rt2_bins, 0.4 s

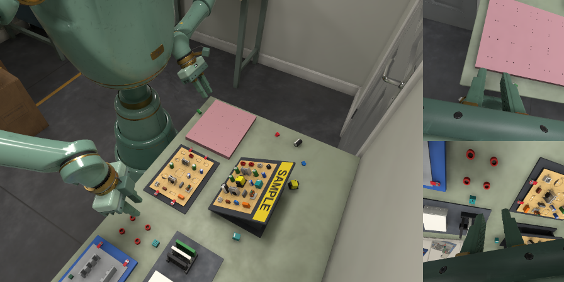R 334 -376 923, 30 17 -94, -50 87 0, 26. L 237 130 864, 62 -5 -78, -1 -100 6, 23. Base. Camera 650 -555 1585, -30 54 -79, 86 51 1

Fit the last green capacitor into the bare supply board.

0 128 128 128 128 128 128 195 119 111 120 133 106 78 204 128 128 128
